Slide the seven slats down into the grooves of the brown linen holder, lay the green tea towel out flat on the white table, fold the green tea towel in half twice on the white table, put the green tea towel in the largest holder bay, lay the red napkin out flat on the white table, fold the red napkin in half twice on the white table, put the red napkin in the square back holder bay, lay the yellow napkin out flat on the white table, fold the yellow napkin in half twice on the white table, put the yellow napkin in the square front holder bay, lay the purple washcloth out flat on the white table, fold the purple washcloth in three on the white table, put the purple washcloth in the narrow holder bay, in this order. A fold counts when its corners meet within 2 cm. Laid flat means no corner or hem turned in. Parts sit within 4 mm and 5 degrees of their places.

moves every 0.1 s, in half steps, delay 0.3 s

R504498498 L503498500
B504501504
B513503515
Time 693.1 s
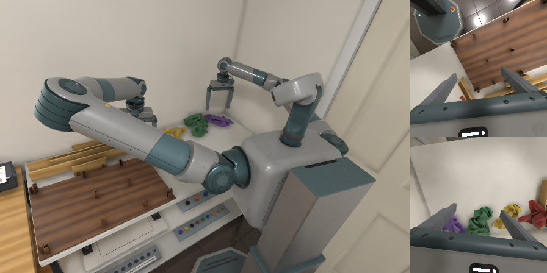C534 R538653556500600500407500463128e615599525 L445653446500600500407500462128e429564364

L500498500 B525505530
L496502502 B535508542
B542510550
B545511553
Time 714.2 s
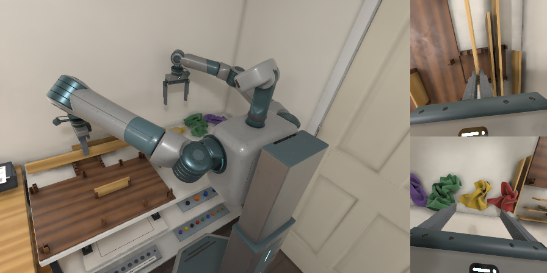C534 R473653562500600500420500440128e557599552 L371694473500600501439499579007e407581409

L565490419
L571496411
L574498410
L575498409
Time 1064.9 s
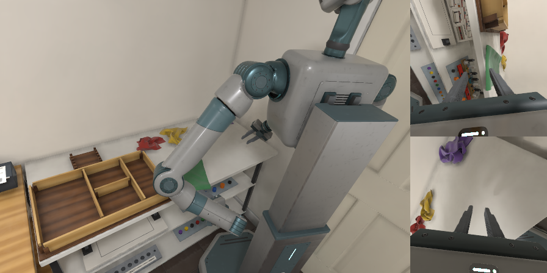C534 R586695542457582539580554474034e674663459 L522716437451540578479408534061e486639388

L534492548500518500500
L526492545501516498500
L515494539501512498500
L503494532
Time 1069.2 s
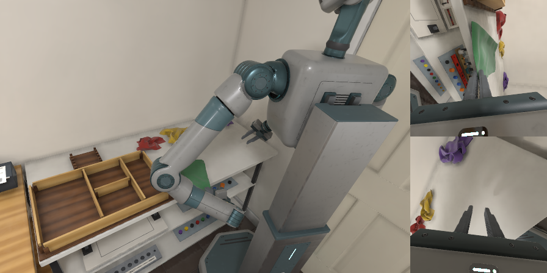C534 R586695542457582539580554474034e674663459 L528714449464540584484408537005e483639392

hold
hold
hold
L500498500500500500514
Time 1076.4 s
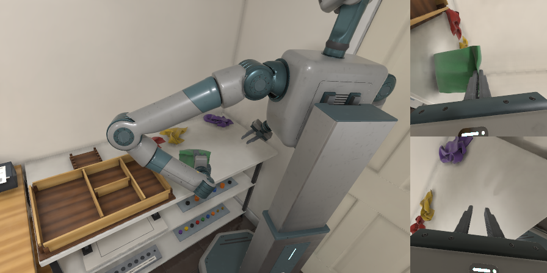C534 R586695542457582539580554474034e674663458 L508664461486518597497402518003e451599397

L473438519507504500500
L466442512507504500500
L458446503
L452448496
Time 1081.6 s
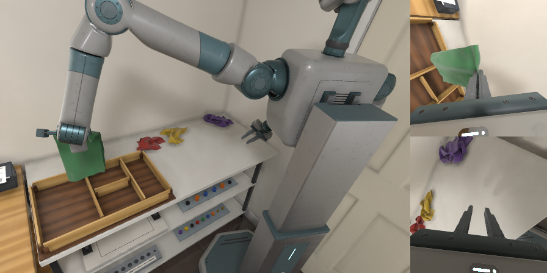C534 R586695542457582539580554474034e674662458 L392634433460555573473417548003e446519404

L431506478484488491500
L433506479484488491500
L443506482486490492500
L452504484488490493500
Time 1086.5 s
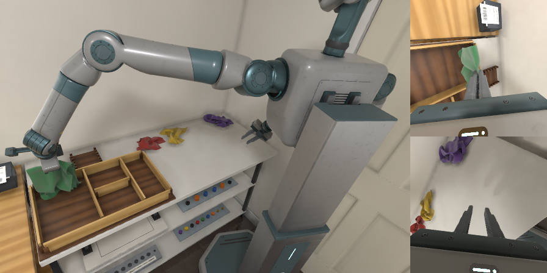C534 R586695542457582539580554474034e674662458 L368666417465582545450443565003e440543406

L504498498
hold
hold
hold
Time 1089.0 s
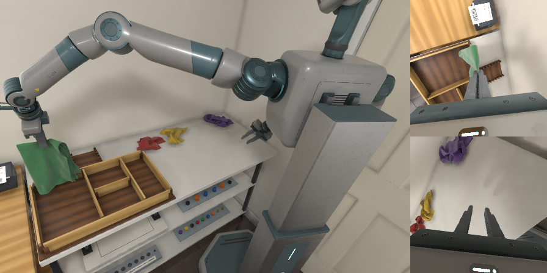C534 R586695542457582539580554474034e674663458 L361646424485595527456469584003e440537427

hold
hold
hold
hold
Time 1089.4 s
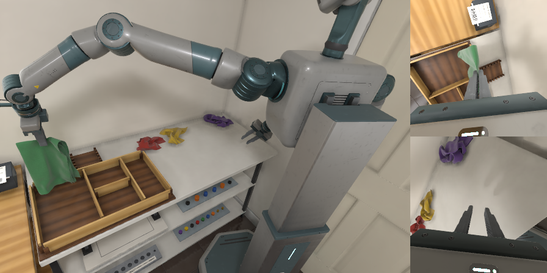C534 R586695542457582539580554474034e674663458 L361645425486595527456470585003e440538431

hold
hold
hold
hold
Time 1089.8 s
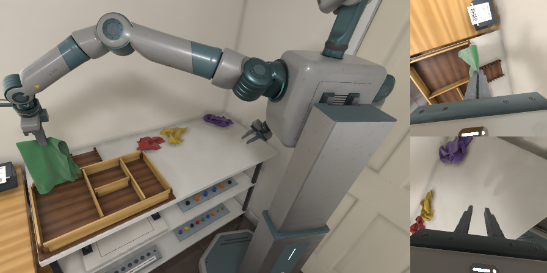C534 R586695542457582539580554474034e674663458 L361645425486595527457470585003e440538431

hold
hold
hold
hold
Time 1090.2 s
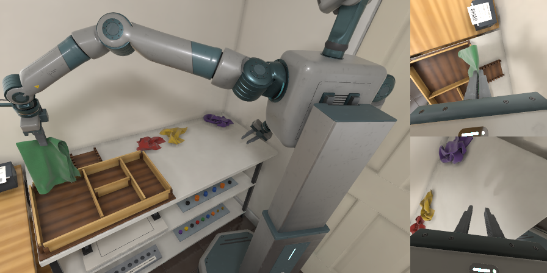C534 R586695542457582539580554474034e674663458 L361645425486595527457470585003e440538431

hold
hold
hold
hold
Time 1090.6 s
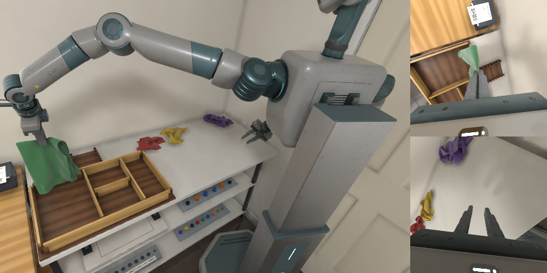C534 R586695542457582539580554474034e674663458 L361645425486595527457470585003e440538431

hold
hold
hold
hold
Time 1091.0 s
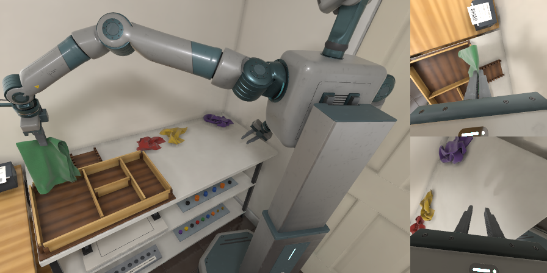C534 R586695542457582539580554474034e674663458 L361645425486595527457470585003e440538431

L500498503504500501500
L497500508508498503500
L489502517514498505500
L485502523517496508500
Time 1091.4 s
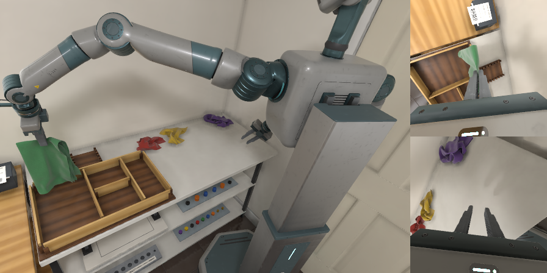C534 R586695542457582539580554474034e674663458 L361645425486595527457470585003e440538431

L481502528520496510500
L481502528522494511500
L486506525520496510500
L488510519516496509500
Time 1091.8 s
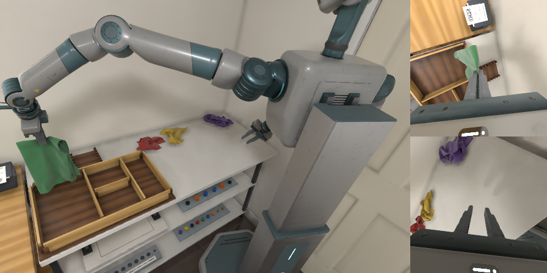C534 R586695542457582539580554474034e674663458 L358646428482593533456462582003e440539429

L494514511511496506500
L498516506508496503500
L500516503505498504500
L503516500505498504500
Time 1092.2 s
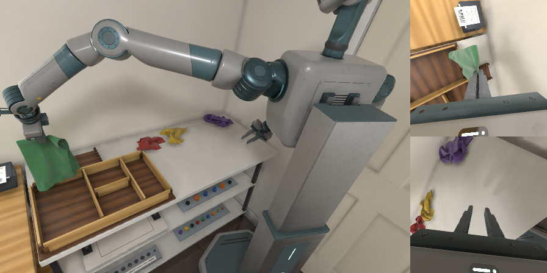C534 R586695542457582539580554474034e674663458 L355648432476588542457452576003e440541424

L509514492505498504500
L515510484503496502500
L520504477503494502500
L522500474504494501500
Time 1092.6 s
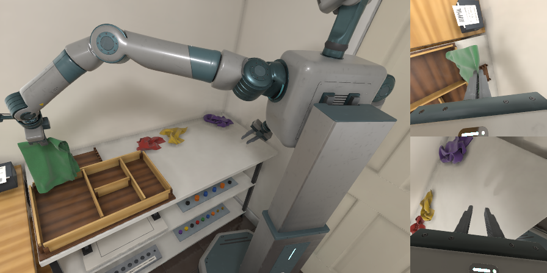C534 R586695542457582539580554474034e674663459 L355651433474586544456449574003e439543422

L523498473504494501500
L523500473503496502500
L525502471502496501500
L525502471502496501500
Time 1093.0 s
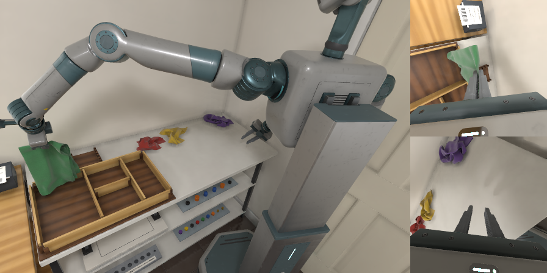C534 R586695542457582539580554474034e674663459 L357653430472585545455447572003e439542420

L525504471502496501500
L526504472500496500500
L526506472500496500500
L525506471500496500500
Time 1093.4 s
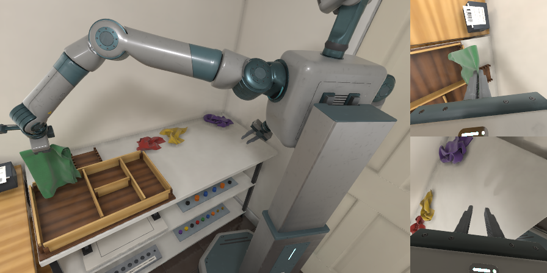C534 R586695542457582539580554474034e674663459 L361654425470584546453445570003e440540419

L526508472
L523512473500496500500
L523518473
L521522476498496499500
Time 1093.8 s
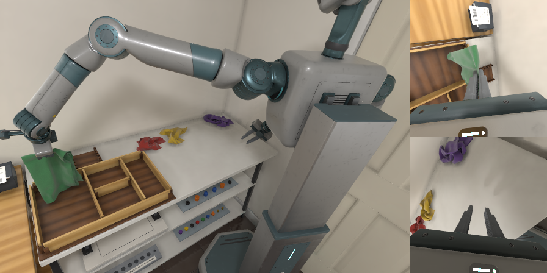C534 R586695542457582539580554474034e674663459 L365655421469584545452445568003e440538418

L521524476
L520526477498498499500
L521526476498498499500
L519528475498498499500
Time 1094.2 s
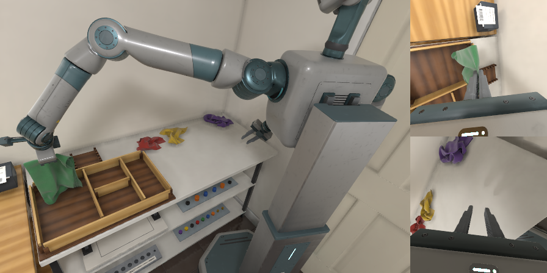C534 R586695542457582539580554474034e674663459 L368659417468584544450446568003e440539416

L519528475498496499500
L520526477
L517520481498498499500
L514514485
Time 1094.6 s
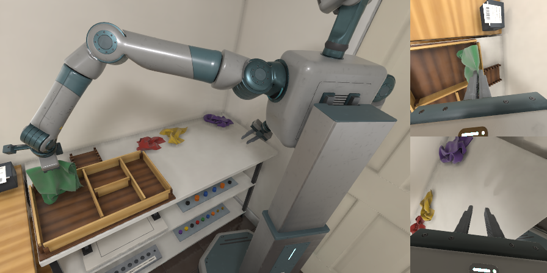C534 R586695542457582539580554474034e674663459 L371664413469585543449447568003e440541414

L510508490
hold
hold
hold
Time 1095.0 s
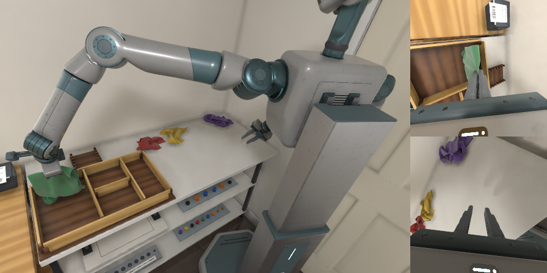C534 R586695542457582539580554474034e674663459 L373667410469585542448448568003e440544412

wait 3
L506502495
L509508492
L515516484498498499500
L517524478
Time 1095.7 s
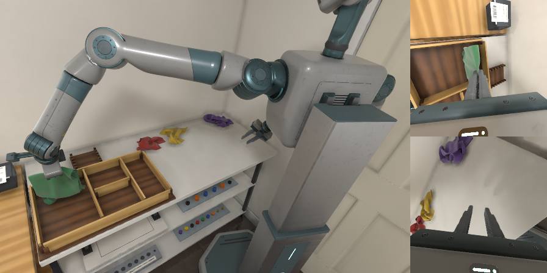C534 R586695542457582539580554474034e674663459 L374668410469585542448448568003e440544412

L521528473
L522532471498500499500
L521532473
L521530473497500498500
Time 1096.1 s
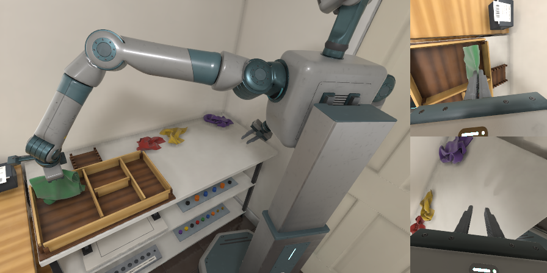C534 R586695542457582539580554474034e674663459 L375670408469586541447449568003e440546411

L522532474
L522532474
L522532474497498500500
L521532473497498500500
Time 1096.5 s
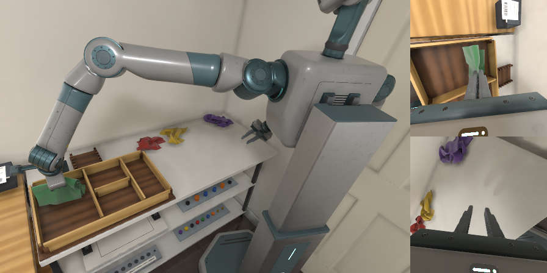C534 R586695542457582539580554474034e674663459 L378676403470586540447450568003e440550408

L522530474496500499500
L522532474497500498500
L522532474497500498500
L521532476497500498500
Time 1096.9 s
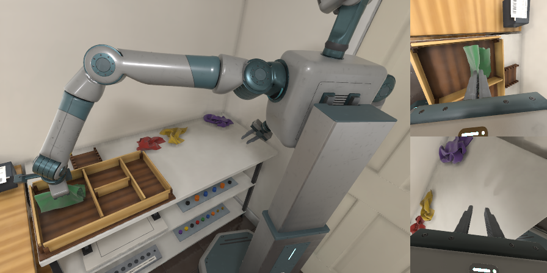C534 R586695542457582539580554474034e674663459 L382682399470587539446451569003e440553405

L521532476497500498500
L521530476497500498500
L521530476497500498500
L522530474497500498500
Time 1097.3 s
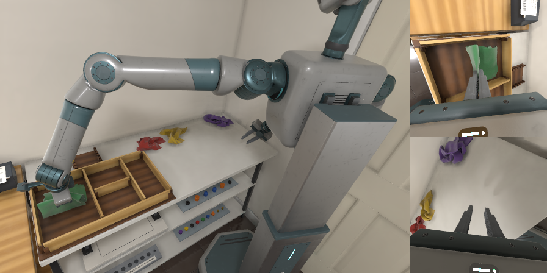C534 R586695542457582539580554474034e674663459 L385688395471588537446453570003e440558402

L521530476497500498500
L521530476497500498500
L521528476497500498500
L520526477495500496500
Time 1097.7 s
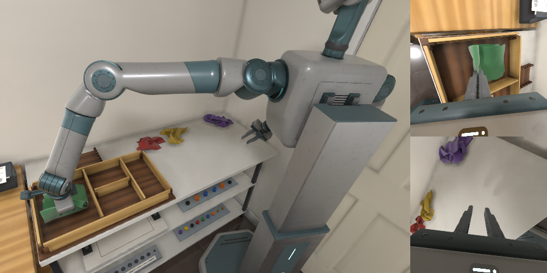C534 R586695542457582539580554474034e674663459 L388694391473590535445455571003e441562399

L519524479
L519522482497498498500
L519522482497498498500
L517524481496500499500
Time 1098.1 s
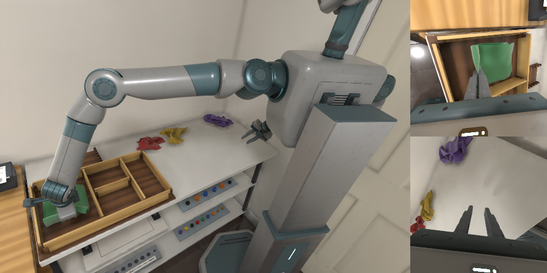C534 R586695542457582539580554474034e674663459 L391699388474591534445458572003e442566396

L516524482497500498500
L513520483497500498500
L511516486497500498500
L511512488
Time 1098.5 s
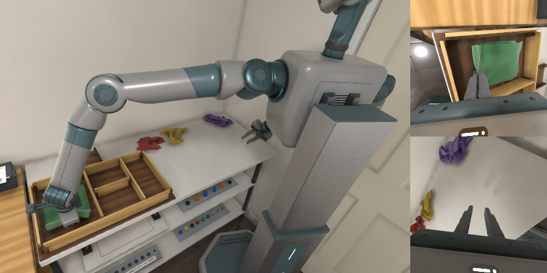C534 R586695542457582539580554474034e674663459 L394703385476592532444460572003e443569394

hold
hold
hold
hold
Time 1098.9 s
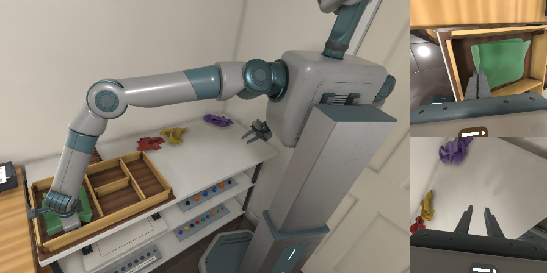C534 R586695542457582539580554474034e674663459 L396707382477593530443462573003e444571392

L502492501
L498486506
L493474512502500501500
L488464519
L485458523503500502500
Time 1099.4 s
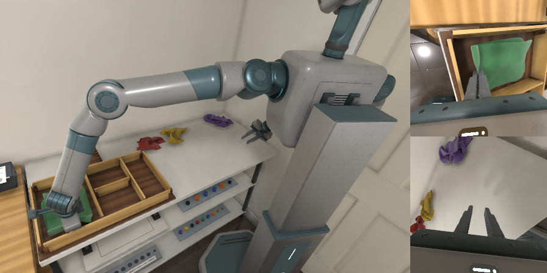C534 R586695542457582539580554474034e674663459 L396707382477593530443462573003e444572392

L481454525503500502500
L479452527505500504500
L479452527
L479452527503502502500
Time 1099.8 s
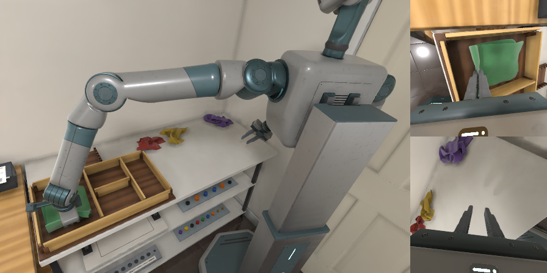C534 R586695542457582539580554474034e674663459 L393702386476592531444461573003e442567395

L479452527503500502500
L479450527
L480448530
L481448531503500500500
